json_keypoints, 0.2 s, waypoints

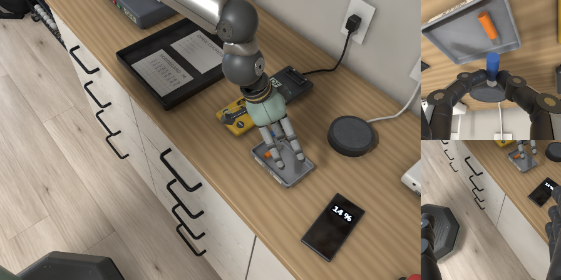R 576 -60 312, -13 77 -62, 97 23 8, 126, tips 0 -75 145, 23 74 147, 0 74 147, -23 74 147. L 643 388 90, 41 9 -91, -27 96 -3, 7, tips 0 15 145, 23 -89 140, 0 -10 147, -23 -90 139. Camera 553 -142 784, -8 57 -82, 99 11 -1
{"right": {"points": [591.8, -152.8, 386.8, 505.3, -76.7, 306.3, 646.9, -43.0, 318.6], "thumb": [0.0, -75.3, 145.1], "index": [23.0, 73.6, 146.7], "middle": [0.0, 73.6, 146.7], "ring": [-23.0, 73.6, 146.7]}, "left": {"points": [593.9, 377.0, 198.8, 638.9, 401.2, 89.4, 646.4, 374.7, 90.1], "thumb": [0.0, 14.8, 144.8], "index": [23.0, -88.6, 139.8], "middle": [0.0, -10.4, 146.7], "ring": [-23.0, -89.9, 138.8]}}

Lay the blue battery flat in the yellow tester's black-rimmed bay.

{"right": {"points": [592.5, -152.7, 386.3, 506.0, -76.7, 305.9, 647.6, -43.0, 318.1]}, "left": {"points": [575.3, 417.1, 205.6, 624.9, 423.6, 96.1, 625.1, 403.6, 96.8], "thumb": [0.0, 8.8, 142.8], "index": [23.0, -85.6, 141.8], "middle": [0.0, -1.4, 142.7], "ring": [-23.0, -84.8, 141.8]}}
